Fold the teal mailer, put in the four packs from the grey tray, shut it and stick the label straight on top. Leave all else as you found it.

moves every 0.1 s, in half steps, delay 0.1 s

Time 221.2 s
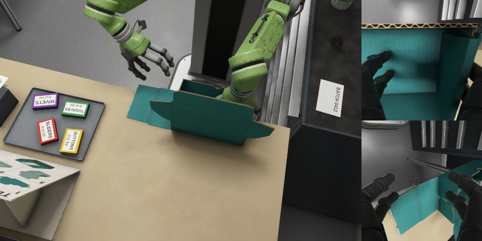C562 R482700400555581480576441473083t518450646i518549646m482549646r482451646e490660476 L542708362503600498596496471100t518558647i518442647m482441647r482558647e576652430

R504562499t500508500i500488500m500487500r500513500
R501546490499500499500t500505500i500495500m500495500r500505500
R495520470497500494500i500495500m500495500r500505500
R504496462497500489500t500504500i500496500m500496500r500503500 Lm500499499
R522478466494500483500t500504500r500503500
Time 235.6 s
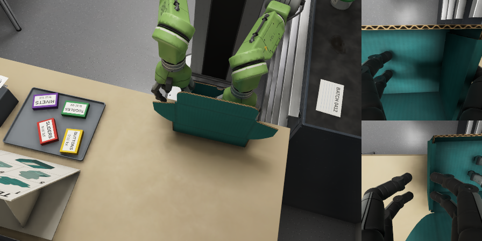C562 R496691371501600499597499474028t518477647i518521646m482522646r482477646e494649446 L542708362504600497596496472096t518556647i518444647m482439647r482558646e576652430

R496530504i500503501 Lt500499500
R493528504i500504502m500502502 Lt500501500i500501500
Ri500504503m500503502
Ri500505504m500503503 Lt500499500
Ri500505504m500504503 Lt500499500i500502501
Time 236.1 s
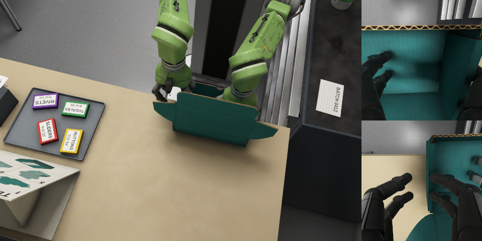C562 R496691371502600498597498474027t518477647i518521644m482521645r482477646e494649446 L543708362504600497596495472097t518557647i518443646m482439647r482559647e575652430

Ri500506504m500504503
Ri500506504m500504503 Li500501501r500498500
R496510504504504501500t500494500i500513504m500511503r500494500 Lm500500501
R496480504506506500500t500490500i500520504m500518503r500490500
R494460503504514496500i500521502m500518501 Lt500501500
R492456500503524489500i500507499m500506499r500495500 Lm500499500r500499501
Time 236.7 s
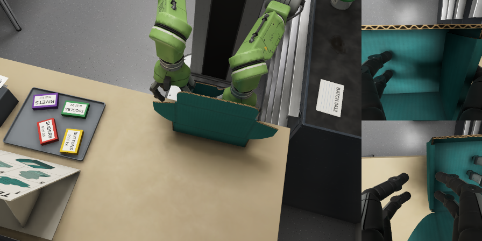C562 R495688371503600500596497471049t518470647i518535649m482534648r482470646e494647445 L542708361504600497596496471097t518556647i518444647m482439647r482558646e576652430

R487466504505530483500i500496498m500497499
R484470504505532480500m500495499 Lt500499500i500501500m500501500r500498501
R486472503505532480500i500495499 Li500503501m500502501r500495501
R487474504505532480500 Lt500498500i500504501m500503501
R487472504505532480500 Li500503501m500502501
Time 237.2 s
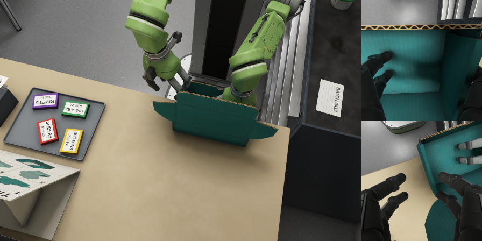C562 R493679372520598501582484445051t518467647i518534647m482534647r482467646e490638445 L542708362504600497596496472097t518556647i518444646m482439647r482559646e576652430

R484472504505530480500 Lr500497501
R484472504505530480500m500499500e480482503 Lt500499500m500501500
R484472504505532480500e482492504 Li500502500r500498500
R484474504505532480500e483498506 Lt500500501
R486474506505532480500e485500507 Li500501500m500500501r500499500
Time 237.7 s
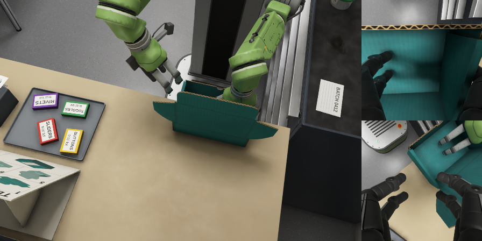C562 R489671373537593497557474422050t518467647i518533647m482533647r482467646e485633446 L542708362504600497596496472097t518556647i518444646m482439647r482558646e576652430

R487474504505532480500e486500509 Lm500499500
R489476500505530480500e484504504 Lt500500499i500500501r500500501e497502500
R491476497507530479500e484508502 Le497500500
R493476496507530479500e489504506 Lr500499501
R496476493507532479500e489504503 Le497500500
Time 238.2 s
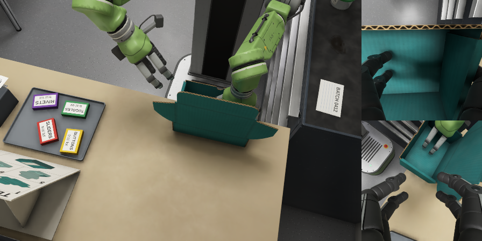C562 R487664373552584489526471408050t518467647i518533647m482533647r482467646e481634448 L542708362504600497596495472097t518557646i518444646m482439647r482560646e576652430

R500476489508532480500
R503478486508530480500
R503476483507530479500
R504476482507530479500
R507478479508530480500
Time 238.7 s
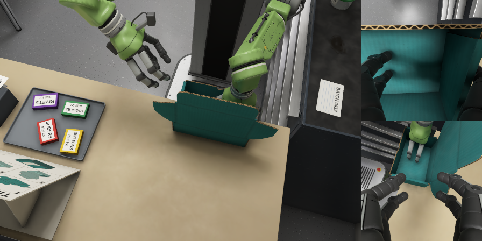C562 R488657368563574477493476403050t518467647i518533647m482533647r482467646e479633449 L542708362504600497596495472097t518557646i518444646m482439647r482561646e576651430

R508478477508530480500
R510476476507530479500
R510476476507530479500
R510478476510530479500
R510478476510530479500
